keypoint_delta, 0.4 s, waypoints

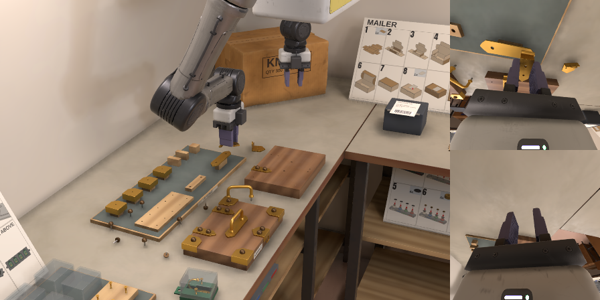R 214 701 1992, 0 100 0, 100 0 5, 30. L 5 765 1686, 0 100 -1, 44 1 90, 21. Base. Camera 1648, 0 43 90, 100 1 0

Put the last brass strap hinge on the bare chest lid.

R500500500500500500500500500 L593497508497500494507501512 B500500500
